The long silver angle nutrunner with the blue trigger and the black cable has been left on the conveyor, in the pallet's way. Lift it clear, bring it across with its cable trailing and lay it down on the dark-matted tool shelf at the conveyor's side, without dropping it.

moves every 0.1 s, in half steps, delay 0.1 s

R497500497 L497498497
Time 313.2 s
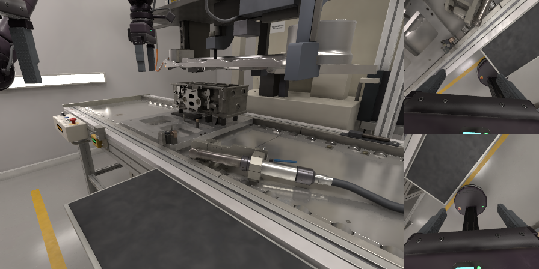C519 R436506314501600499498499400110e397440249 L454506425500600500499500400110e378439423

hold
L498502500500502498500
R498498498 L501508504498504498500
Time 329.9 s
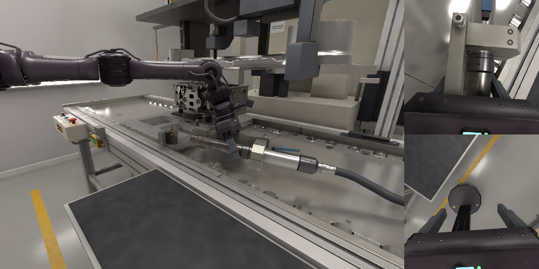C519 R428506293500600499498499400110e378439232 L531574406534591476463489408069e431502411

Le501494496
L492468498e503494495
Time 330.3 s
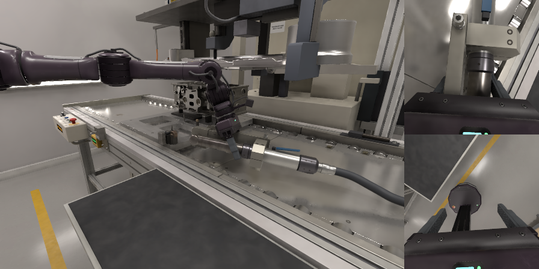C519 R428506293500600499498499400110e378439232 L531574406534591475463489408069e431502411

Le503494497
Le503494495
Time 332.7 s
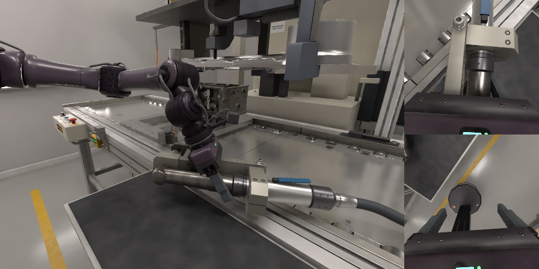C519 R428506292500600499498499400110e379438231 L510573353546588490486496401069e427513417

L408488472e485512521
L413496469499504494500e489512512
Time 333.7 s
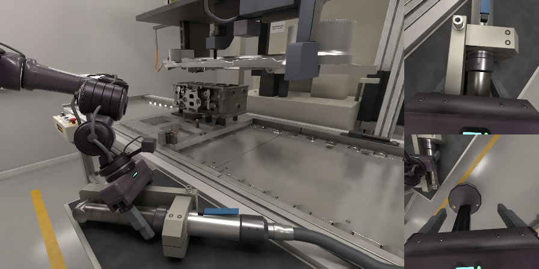C519 R428506292501600499498499400110e380438231 L474582339550586489481499402069e424521420

hold
hold
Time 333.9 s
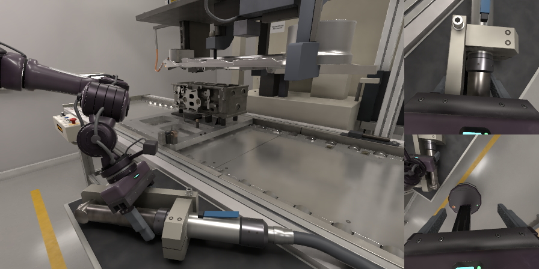C519 R428506293500600499498499400110e380438231 L475583339549586489481499402069e423521420

hold
hold
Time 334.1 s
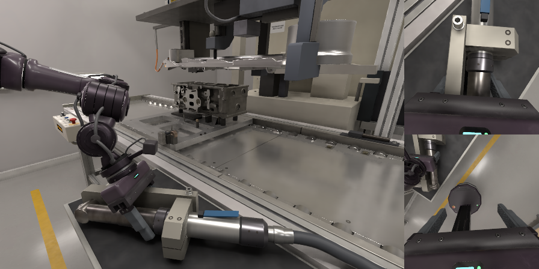C519 R428506293500600499498499400110e380438231 L475583339549586489480499402069e423521420

L492480500
L492484500
L492492500
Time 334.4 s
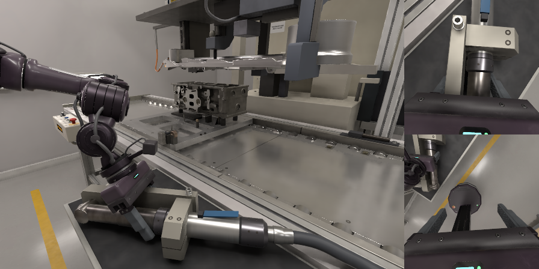C519 R428506293500600499498499400110e380438231 L475583339549586489480499402069e423521420

L494512499504506501530
hold
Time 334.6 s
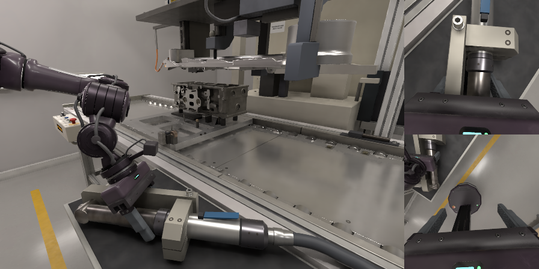C519 R428506293501600499498499400110e380438231 L475583339549587489480499402069e423521419

hold
hold
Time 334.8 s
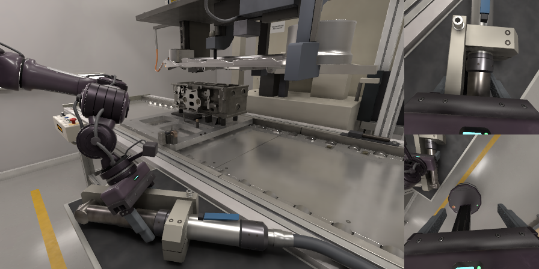C519 R427506293501600499498499400110e380438231 L475584339549587490480500402069e424521419

hold
hold
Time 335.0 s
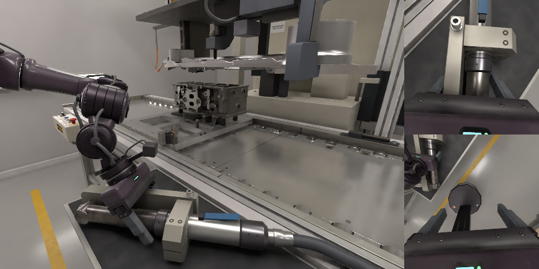C519 R428506292501600499498499400110e380438231 L475584339549587490479500402093e424521419

hold
L495502503500502500500
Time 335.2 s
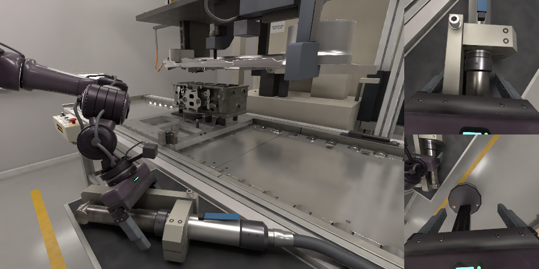C519 R428506292501600499498499400110e380438231 L474584339549587489478500402099e423522419

L493492503500502500511
L485474503e507476504
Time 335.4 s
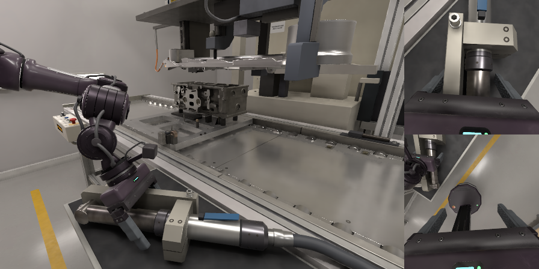C519 R428506292501600499498499400110e380438231 L474584339549587489477500403110e423521420

L472452504e513454507
L461436508e513436507
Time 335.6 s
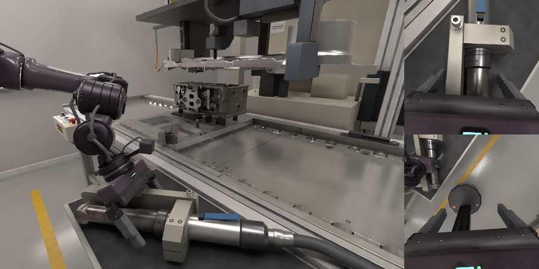C519 R428506292501600499498499400110e380438232 L471579339549587489477500403110e424517420

L457432509e511428506
L457434511e507424508
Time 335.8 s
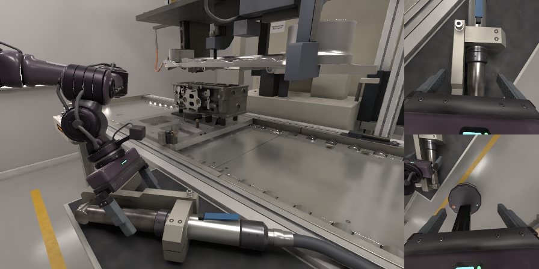C519 R428506292501600499498499400110e380438232 L467571340549586489477500403110e426509421

L461442510e505430507
L472456508e502440502
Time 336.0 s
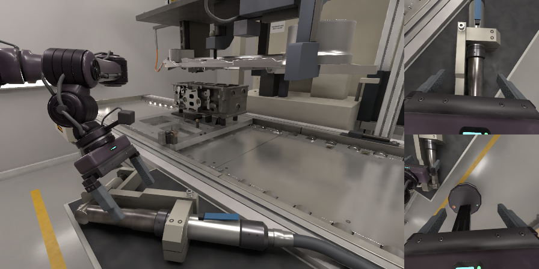C519 R428506292501600499498499400110e380438232 L463565342549586489477500403110e426501422

L483474504e500460500
L491488502e500480498
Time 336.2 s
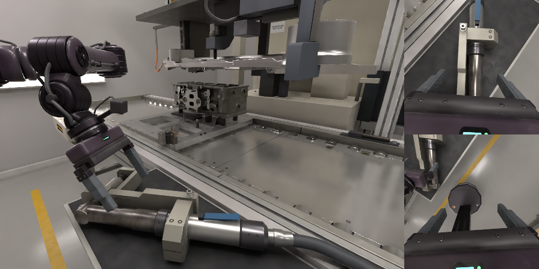C519 R428506292501600499498499400110e380438232 L461562342549587489477500403110e426496422

Le500498500
hold
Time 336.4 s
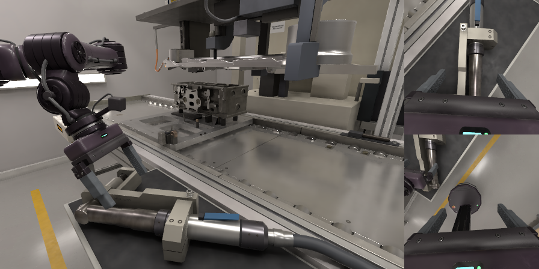C519 R428506292501600499498499400110e380438232 L460562342549587489477500403110e426495422

hold
hold
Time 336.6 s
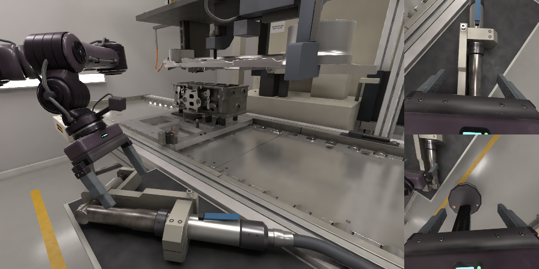C519 R428506292501600499498499400110e380438232 L461562342548587489477500403110e426495423

hold
hold
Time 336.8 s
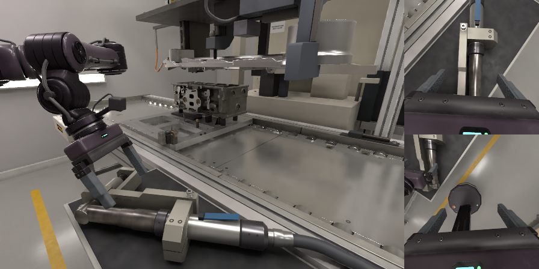C519 R428506292501600499498499400110e380438232 L460562342548587489477500403110e426495423

hold
hold
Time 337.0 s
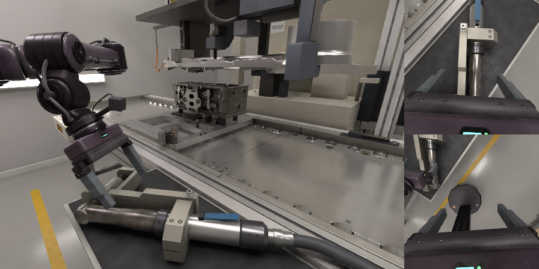C519 R428506292501600499498499400110e380438232 L460562342548587489477500403110e426495422

hold
hold
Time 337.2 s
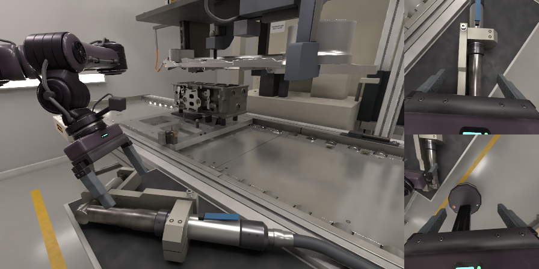C519 R428506292501600499498499400110e380438232 L461562342548587489477500403110e426495422

done
